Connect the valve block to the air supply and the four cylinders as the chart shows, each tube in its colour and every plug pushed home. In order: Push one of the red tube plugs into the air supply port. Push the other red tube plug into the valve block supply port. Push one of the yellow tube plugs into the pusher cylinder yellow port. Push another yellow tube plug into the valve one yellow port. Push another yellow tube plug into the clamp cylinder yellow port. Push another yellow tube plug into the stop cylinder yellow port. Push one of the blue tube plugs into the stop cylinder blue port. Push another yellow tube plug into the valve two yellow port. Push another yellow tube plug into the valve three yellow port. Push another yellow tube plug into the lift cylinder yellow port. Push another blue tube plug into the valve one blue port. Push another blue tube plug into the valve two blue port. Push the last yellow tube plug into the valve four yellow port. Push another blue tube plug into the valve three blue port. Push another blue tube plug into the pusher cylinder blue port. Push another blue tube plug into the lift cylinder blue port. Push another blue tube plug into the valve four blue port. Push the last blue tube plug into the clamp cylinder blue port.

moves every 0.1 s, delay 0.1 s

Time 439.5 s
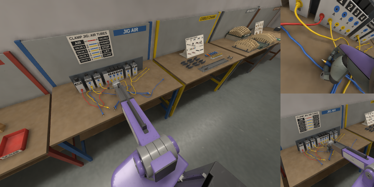C546 R436707450494599488496512599006t518530604i518565605m506537586r491531579l482532571e454648406

Ri501495499
Rt499502500i500496499
Rt499499500i499500500
Rt499503498i501495497m500499499r500500498l501500499
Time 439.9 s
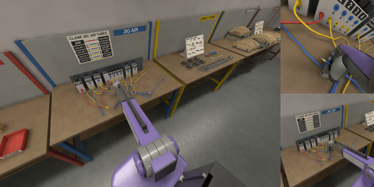C546 R436707450494599488496512599000t519534604i519560604m506537586r491531579l482532571e455649406

Rt500510495i502489494m500498496r500499496l501499497
Rt501516492i504484490l502499496
Rt501515492m500498496r500499496l502499496
Rt501516492i504485490m500498496r500499496l502500496
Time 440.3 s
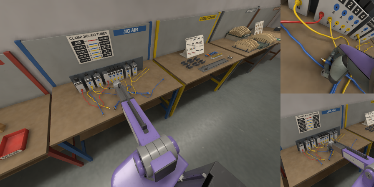C546 R436707450494599488496512599000t519535602i519558603m506535583r492531576l483531567e455649406

Rm500498496r500499496l501499496
Rm500499496r500499496l501499496
Ri504484489m500499496r500499496l501499496
Rm500499496r500499496
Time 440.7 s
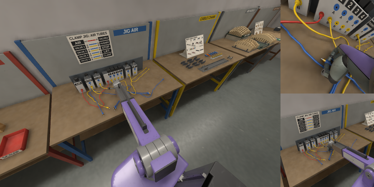C546 R436707450494599488496512599000t519536603i519558604m507533578r492529572l484530562e455649406

Rm500499496r500499496l500500498
Rm500499496r500499496l500501498
hold
Rm500500497r500500496l500501499
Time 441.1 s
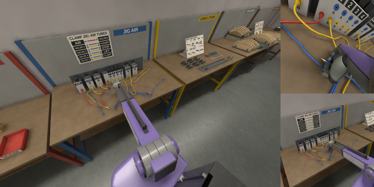C546 R436707450494599488496512599000t519536603i519558604m507532573r492528567l483530558e455649406

R501495500
R502488500
R503477495500496500500t501516491m500501498r500500497l501500500
R505470488501491501500
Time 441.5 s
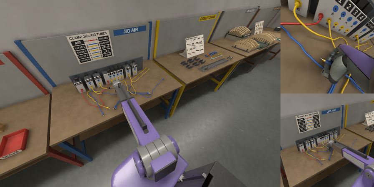C546 R437704449494599487495512599000t519536604i519558604m507532571r492528565l483531557e455646406

R508471476502483501500
R511479466502476501500
R513486460502472501500
R514489458502470501500
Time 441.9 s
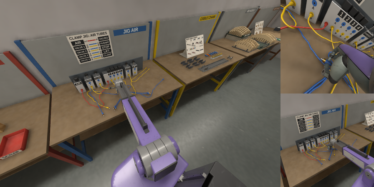C546 R440695438496599489468510594000t519536604i519558604m507533570r492528564l483531557e464639396

R516491459502470502500
R518492461502470502500
R527496467502470502500
R535500472501470502500
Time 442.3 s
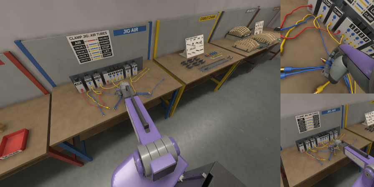C546 R447693424499600491435506576000t519536604i519558604m507533570r492528564l483531557e476637386

R542504477501470503500
R545506479501470503500
R547510480501470503500
R546514481500471502500
